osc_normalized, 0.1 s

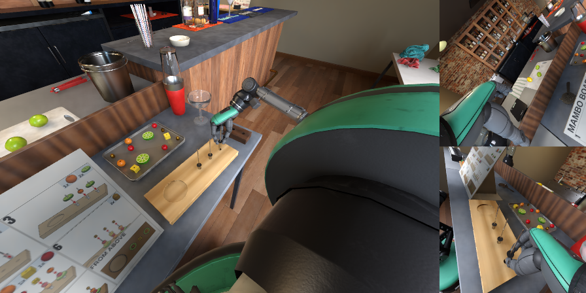R 383 -359 68, -22 20 -95, 58 81 4, 0, tips 15 37 124, 16 59 125, 7 45 63, -11 43 56, -22 42 51. L 320 422 454, 35 10 -93, -91 28 -31, 96, tips 15 12 123, 21 -106 124, 4 -106 125, -13 -107 122, -28 -104 102. Base. Head -43 46. Camera 79 -55 508, 48 -47 -74, -68 -73 3

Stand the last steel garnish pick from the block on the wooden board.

[0.002, -0.002, -0.018, 0.000, -0.011, 0.000, 1.00, 0.000, 0.000, 0.000, 0.000, 0.000, 0.000, 0.000, 0.000, 0.000, 0.000, 0.000, 0.000, 0.000, 0.000, 0.000, 0.000, 0.000, 0.000, 0.000, 0.000, 0.000, -1.00, 0.000, 0.000, 0.000, 0.000, 0.000, 0.000, 0.000, 0.000, 0.000, 0.000, 0.000, 0.000, 0.000, 0.000, 0.000, 0.000, 0.000, 0.000, 0.000, 0.000]
